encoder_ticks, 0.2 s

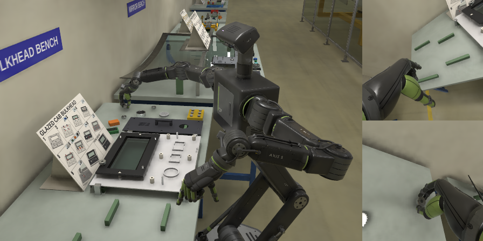R joints 62 77 -75 50 72 -44 37, 433 -757 26, 0 0 -100, 58 -81 0, 21, tips 15 29 124, 24 65 125, 6 65 125, -10 41 58, -21 41 53. L joints 106 102 -91 117 91 -68 6, 375 441 195, 0 -1 -100, -98 18 0, 69, tips 15 11 123, 15 -103 125, 6 -43 74, -10 -40 66, -22 -39 60. Torso joints 429. Base. Camera 642 1200 846, -25 -87 -43, -96 28 -1
2750,2929,1192,2615,2863,1545,2471,21,15,29,124,24,65,125,6,65,125,-10,41,58,-21,41,53,3258,3208,1011,3380,3079,1278,2116,69,15,11,123,15,-103,125,6,-43,74,-10,-40,66,-22,-39,60,429,0,0,2048

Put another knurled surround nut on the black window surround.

2790,2954,1215,2652,2841,1486,2464,6,16,43,120,23,57,123,5,57,122,-10,41,57,-21,42,51,3258,3208,1011,3380,3079,1279,2115,69,16,10,123,15,-105,125,6,-43,75,-10,-40,67,-22,-39,60,429,0,0,2048
